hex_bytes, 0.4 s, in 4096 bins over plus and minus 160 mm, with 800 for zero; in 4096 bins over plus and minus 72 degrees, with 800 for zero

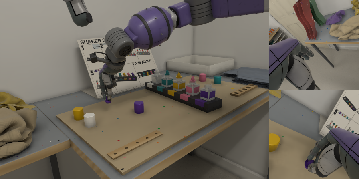R -109 242 710, -1 100 0, -44 -1 90, 3, tips 14 36 124, 25 56 126, 6 52 124, -10 41 58. L -106 -13 201, 0 100 0, 99 0 -11, 96, tips 15 12 123, 21 -106 124, 4 -106 125, -13 -107 122. Base. Camera 318, -2 30 95, 100 5 0

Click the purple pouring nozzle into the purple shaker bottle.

45966D7448017FC9CFFFF80A8227F37FF7F37FE7FD7F07F57FF8107E2800800800800800800000800800800800800800800800800800800800800800800
